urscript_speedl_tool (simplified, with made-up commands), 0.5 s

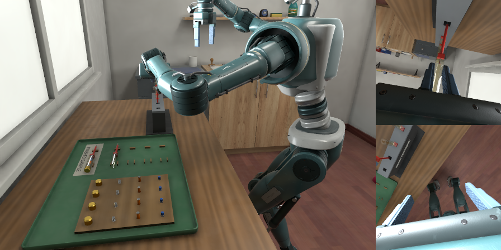R 71 111 1210, 0 100 0, 55 0 84, 110. L -127 242 1092, -6 51 86, -100 0 -6, 17. Base. Camera 442, 0 38 93, 100 0 0

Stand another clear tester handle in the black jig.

right: speedl(in_tool([0.000, 0.000, 0.000, 0.00, 0.00, 0.00]), a=5)
right: rq_move(0)
left: speedl(in_tool([0.063, -0.002, 0.036, 0.00, 0.00, 0.00]), a=5)
left: rq_move(255)
set_base([0.000, 0.000, 0.000])
